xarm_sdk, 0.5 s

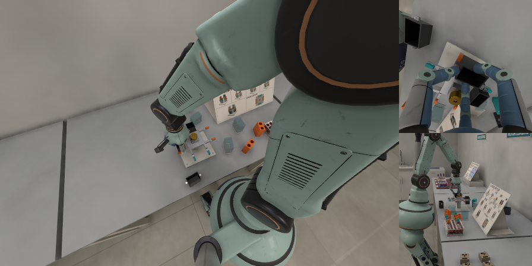R 292 156 133, 1 0 -100, 100 -2 1, 33, tips 0 -22 145, 24 12 146, -22 12 146. Base. Camera 32 182 665, 45 -21 -87, -42 -91 0
arm.set_servo_cartesian([291.7, 156.0, 133.0, 179.2, -0.2, 88.9])
arm.set_gripper_position(199)
arm.move_thumb(0.0, -21.6, 144.7)
arm.move_index(23.8, 12.3, 145.9)
arm.move_middle(-22.2, 12.4, 145.8)
base.move(0.0, 0.0, 0.0)

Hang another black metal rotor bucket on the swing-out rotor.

arm.set_servo_cartesian([291.4, 155.5, 120.5, 179.1, -0.2, 88.8])
arm.set_gripper_position(110)
arm.move_thumb(0.0, -12.9, 141.3)
arm.move_index(0.9, 5.0, 135.8)
arm.move_middle(-1.4, 6.7, 136.7)
base.move(0.1, -0.1, 0.0)
